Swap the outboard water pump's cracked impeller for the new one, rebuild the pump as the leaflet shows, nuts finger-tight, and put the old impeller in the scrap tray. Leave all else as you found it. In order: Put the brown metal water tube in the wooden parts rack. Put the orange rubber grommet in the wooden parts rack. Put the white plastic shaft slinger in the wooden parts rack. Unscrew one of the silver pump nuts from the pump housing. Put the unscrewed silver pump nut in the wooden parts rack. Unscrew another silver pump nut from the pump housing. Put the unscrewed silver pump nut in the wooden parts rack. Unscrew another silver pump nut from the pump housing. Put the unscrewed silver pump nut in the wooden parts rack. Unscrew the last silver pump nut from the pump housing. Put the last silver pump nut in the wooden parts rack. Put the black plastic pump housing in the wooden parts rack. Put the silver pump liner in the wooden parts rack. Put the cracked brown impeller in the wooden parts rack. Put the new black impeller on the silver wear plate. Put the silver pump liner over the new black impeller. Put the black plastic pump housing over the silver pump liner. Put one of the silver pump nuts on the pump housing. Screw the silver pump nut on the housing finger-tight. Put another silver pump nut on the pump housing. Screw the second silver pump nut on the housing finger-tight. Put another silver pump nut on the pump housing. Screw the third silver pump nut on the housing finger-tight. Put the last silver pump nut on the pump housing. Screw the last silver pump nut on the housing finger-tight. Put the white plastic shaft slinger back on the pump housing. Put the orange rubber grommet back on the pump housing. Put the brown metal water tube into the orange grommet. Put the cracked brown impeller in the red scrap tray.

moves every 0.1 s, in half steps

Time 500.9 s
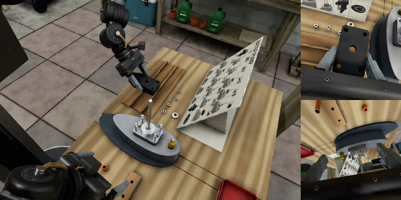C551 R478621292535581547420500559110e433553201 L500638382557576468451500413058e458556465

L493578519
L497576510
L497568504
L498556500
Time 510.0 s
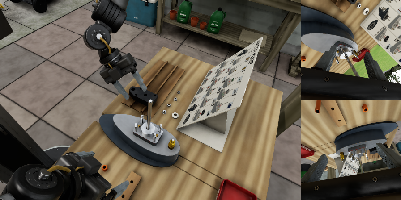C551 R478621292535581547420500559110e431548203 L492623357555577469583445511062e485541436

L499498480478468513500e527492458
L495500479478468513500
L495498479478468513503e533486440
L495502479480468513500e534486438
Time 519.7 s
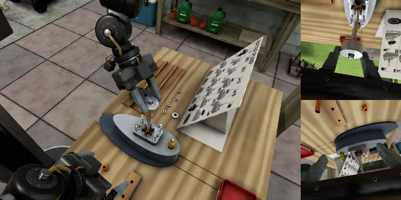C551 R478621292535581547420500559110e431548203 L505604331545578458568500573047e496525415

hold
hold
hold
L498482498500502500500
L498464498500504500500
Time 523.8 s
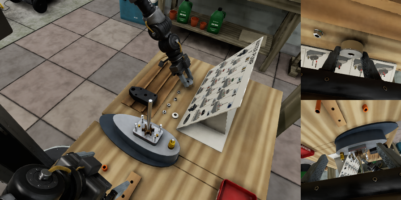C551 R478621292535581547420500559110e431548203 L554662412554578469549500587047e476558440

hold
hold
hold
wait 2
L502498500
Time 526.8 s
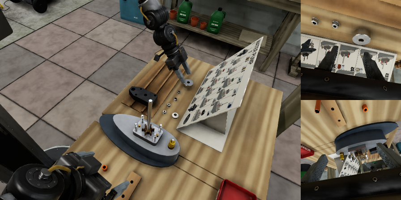C551 R478621292535581547420500559110e431548203 L546649408555578470549500587056e473547450

L448460443
L446462441
L446462441
L448464441e497482508
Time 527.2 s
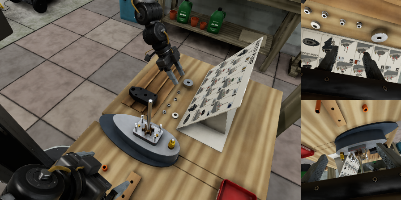C551 R478621292535581547420500559110e431548203 L536641397554578470549500587056e470543454

L449464439500500500503
L447466437
L447464439
L446464443500502500495
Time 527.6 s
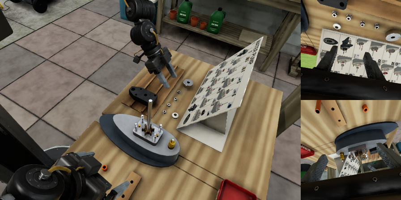C551 R478621292535581547420500559110e431548203 L525634385555578470549499587059e470541455

L444462443
L444464443e516492486
L446466441
L449472436
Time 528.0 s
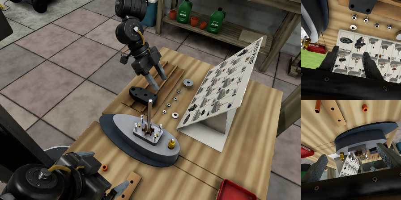C551 R478621292535581547420500559110e431548203 L513626373555578470549499587053e473539452

L450482430500500502500
L452486428
L453488426500500500503
L455492426500500500500e565498403
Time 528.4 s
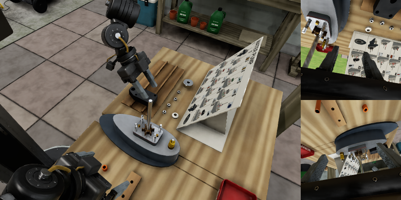C551 R478621292535581547420500559110e431548203 L503623359554578469549500587053e482541440

L455500426
L459502425500500500495e577480344
L463506424
L494514434
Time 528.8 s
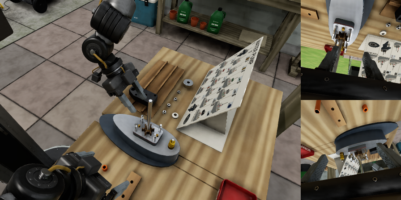C551 R478621292535581547420500559110e431548203 L494623344554578469550500587051e496538411

L520528446
L531534468
L529528484
L517516493
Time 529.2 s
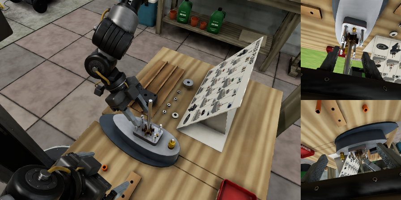C551 R478621292535581547420500559110e431548203 L499629336554578469549500587051e497542404

hold
hold
hold
hold
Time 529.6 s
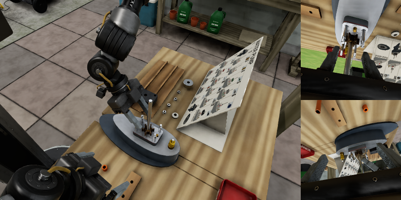C551 R478621291535581548420500559110e431548203 L500629335554578469549500587051e497543405

hold
hold
L500500502
hold
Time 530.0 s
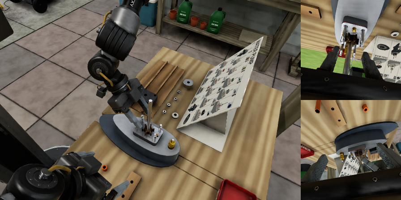C551 R478621292535581547420500559110e431548203 L500630335554578469549500587051e497543405

hold
hold
L507514497
L511528492
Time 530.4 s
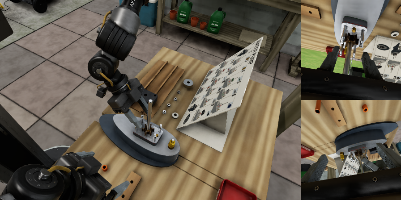C551 R478621292535581547420500559110e431548203 L500630335554578469549500587051e496544406

L516534488e496518497
L514530486500500500503
L512520488
L507514493
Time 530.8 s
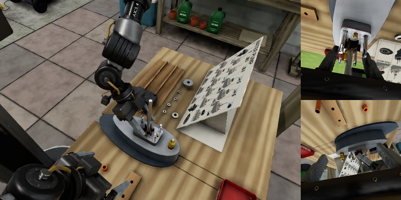C551 R478621292535581547420500559110e431548203 L503637333554578470549500587054e496547405

L505510497500500500495
L505510497500500500494
L507510495
L507510495
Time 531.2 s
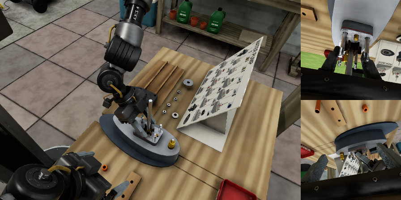C551 R478621292535581547420500559110e431548203 L505639332554578470549500587048e496549404

L505506497
L502502500
hold
hold
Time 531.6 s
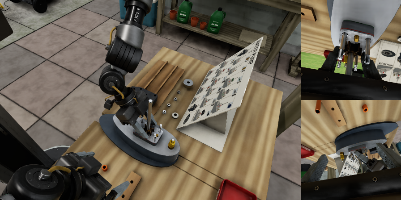C551 R478621292535581547420500559110e431548203 L505640331554578470549500587048e496549404

hold
hold
hold
L500500498
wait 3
L498498500
L496498499500500500460
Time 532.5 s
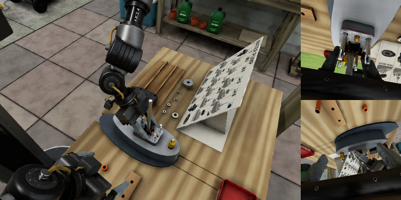C551 R478621292535581547420500559110e431548203 L505640331554578470549500587048e496549404

L498498500500500500460
L498500500500500500460
L498500500500500500460
L498500500500500500490
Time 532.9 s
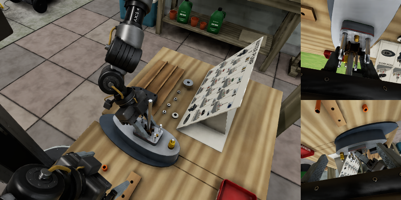C551 R478621292535581547420500559110e431548203 L505639331555578470549500587041e496549404

L498500500500500500490
L498500500500500500490
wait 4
L498498500
L498496500
L500494500
L500492500
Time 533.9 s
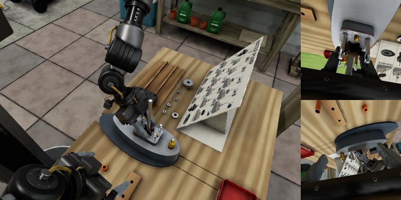C551 R478621292535581547420500559110e431548203 L505639331554578470549500587041e496549404

L498492498
L498494498
hold
hold
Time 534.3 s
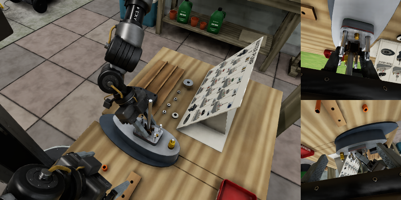C551 R478621292535581547420500559110e431548203 L505638331555578470549499587041e496549404

hold
L498486498
L500476498
L498468500e506476501
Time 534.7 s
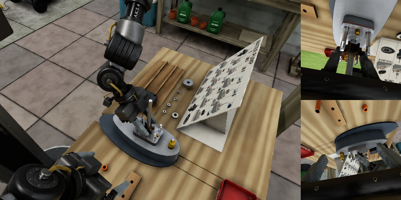C551 R478621292535581547420500559110e431548203 L505635331554578470549500587041e496547404

L498468500
L498470500
L498470500
L496462499500504502500e506468499
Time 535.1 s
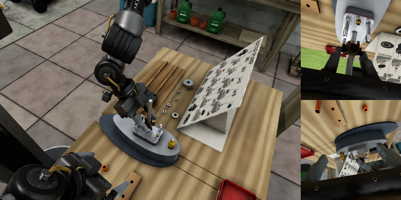C551 R478621292535581547420500559110e431548203 L505629332554578470549500587041e497543404

L496452497500508502500
L498448498500512500500
L498448498500514500500
L498448500500514500500
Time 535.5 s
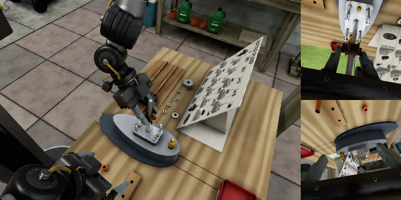C551 R478621292535581547420500559110e431548203 L505619331551578465556500583041e497535406

L498450500500514500500e499458522
L498450500500514500500
L500450500500516500500
L498446500500516500500
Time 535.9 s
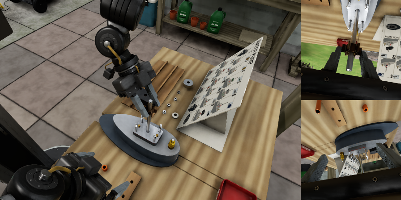C551 R478621292535581548420500559110e431548203 L505609331547579460565500576041e497528412

L498448500500514500500
L498466500
hold
hold
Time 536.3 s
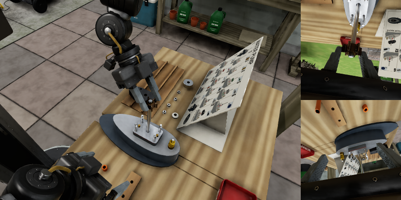C551 R478621292535581547420500559110e431548203 L505603331545578458568500573041e496523415

hold
hold
L500484500498502500500
L502468498500504500500e497470506
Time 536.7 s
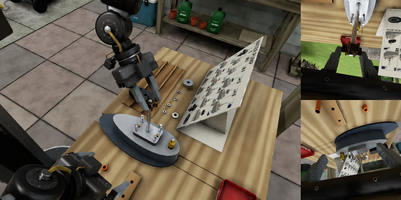C551 R478621292535581547420500559110e431548203 L505602331545578457569500572041e496522415

L502456498500504500500
L500458498
L500474500
L502488502
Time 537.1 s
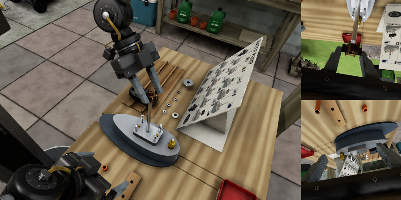C551 R478621292535581547420500559110e430547203 L505595331544578456570500571041e495515416

L503498517
L505500533
L506502554
L508504566
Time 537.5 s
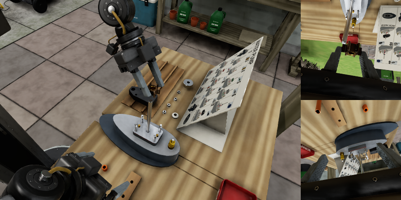C551 R478621292535581548420500559110e430547203 L506595339544578457570500571041e492517424

L509510572
L511516576
L511528576500496500500
L511538575500492500500
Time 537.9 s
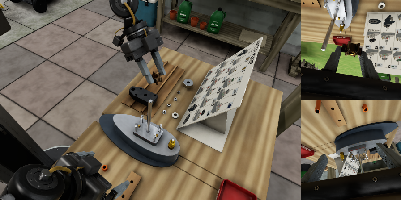C551 R478621292535581547420500559110e430547203 L508599354545578457569500573041e482522442

L509544572500490500500
L507544572500490500500
L507546570500488500500
L505548570500488500500
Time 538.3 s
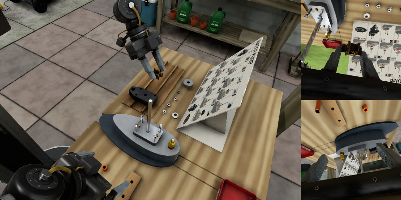C551 R478621292535581547420500559110e430547203 L510609368548579461563500578041e472529454

L506548570500488500500
L504548569500488500500
L505550570500488500500
L507550570500488500500
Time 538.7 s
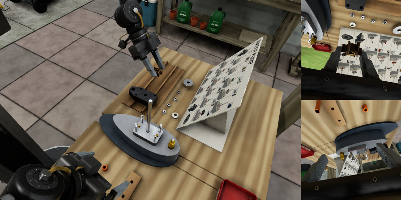C551 R478621292535581547420500559110e430547203 L512619382551579465556500583041e463533461

L509550570500488498500
L509550570500488498500
L507552570500490500500
L508554566498494500500
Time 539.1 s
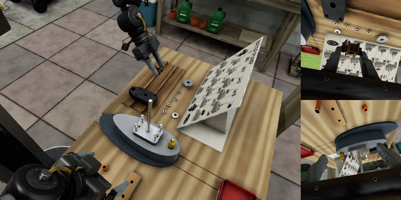C551 R478621292535581547420500559110e430547203 L514629397553579469550500586041e457535465

L506560564
L505564557500498498500
L507566550
L506570541
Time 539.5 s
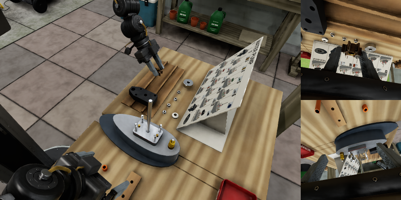C551 R478621292535581547420500559110e430547203 L515642408555578469549500587041e456539465

L504572529
L499572518
L497560508
L498544502
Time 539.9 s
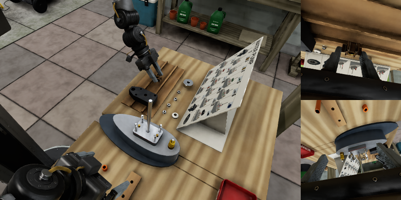C551 R478621292535581547420500559110e430547203 L515656411554578469549500587041e460547461

L498522500
hold
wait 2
L500500500
L500502500
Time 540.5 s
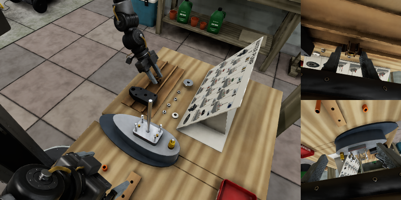C551 R478621292535581547420500559110e430547203 L515658411555578469549500587041e460549460

L502508498
L502512498
L500514498
L498512498
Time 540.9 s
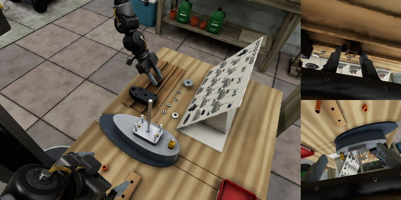C551 R478621292535581547420500559110e430547203 L516660411554578469549500587041e461551459

L500508498
L500504498
L500504498
hold
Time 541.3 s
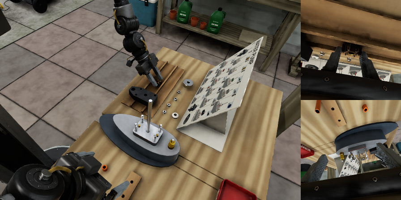C551 R478621292535581547420500559110e430547203 L516661410555578469549500587041e461552458

hold
hold
L498502502
hold
L498502500
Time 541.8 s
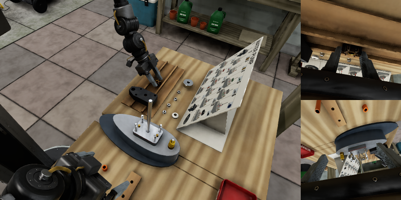C551 R478621292535581547420500559110e430547203 L515662411555578469549500587041e461552458

hold
hold
L498502500500500502515
L498502500500500502511
hold
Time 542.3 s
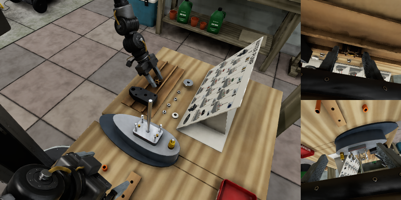C551 R478621292535581547420500559110e430547203 L515662411554578469549500587052e461552458

hold
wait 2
L500484502
L499468504
L503454507
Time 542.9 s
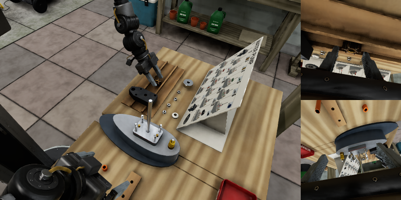C551 R478621292535581547420500559110e430547203 L515659411554578469549500587052e460550459

L511448510
L532454517
L553466522500500500505
L571478527
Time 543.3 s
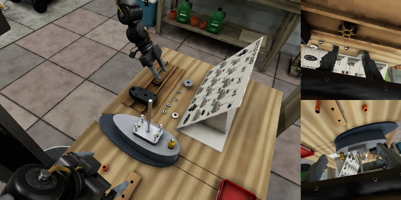C551 R478621292535581547420500559110e430547203 L521650414554578470549500587056e459544462

L579486526
L580494518e535504473
L579500510
L571508497
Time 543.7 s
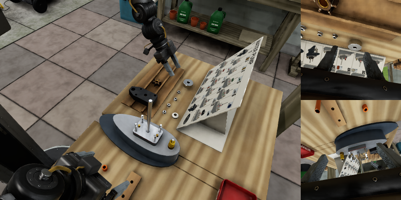C551 R478621292535581547420500559110e430547203 L537649418554578469549500587057e465545457

L562514489
L550514488
L538510492
L521506495
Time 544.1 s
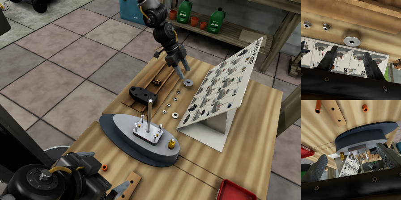C551 R478621292535581547420500559110e430547203 L548652416554578469549500587057e471549450

L506502499
hold
hold
hold
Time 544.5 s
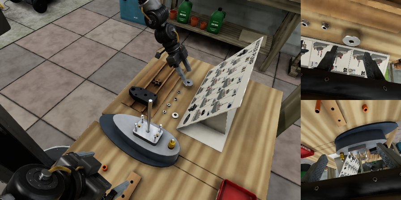C551 R478621292535581547420500559110e430547203 L549652416554578470549500587057e471550449

R502500484493490491500
R503500468489480480495
R504500460486476476500
R504502460486476474493
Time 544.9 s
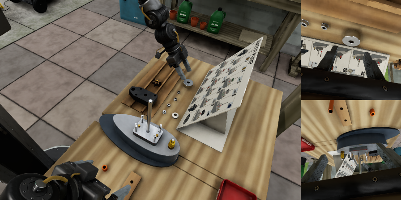C551 R478621287538580546414512550105e427547200 L549652416554578470549500587057e471550449

R506502460486474474500
R506504460484474475497
R508502461484476475500
R510502461484476475500
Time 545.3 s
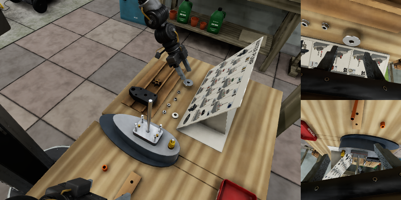C551 R480621279545578545411533531100e422546194 L549652416554578470549500587057e471550449

R506502458484476475500
R505500456482476475495e471492475
R505500456482476475500
R506502458482476475500
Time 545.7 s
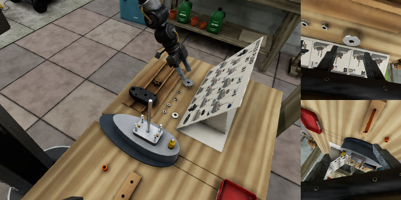C551 R481622270550575543415551511095e416545190 L549652416554578470549500587057e471549449

R504504460482476475500
R504502460480478475495
R504504462479478477500
R505506464479478477500
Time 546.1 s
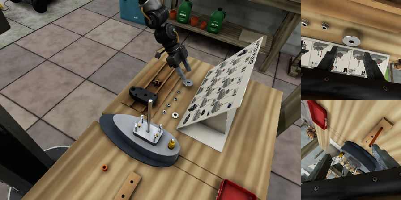C551 R482622262556572541425565489090e410546186 L549652416554578470549500587057e471550449

R503506464479478477500
R502508460477478476495
R502510460477478476500e476500486
R502512460477478476500
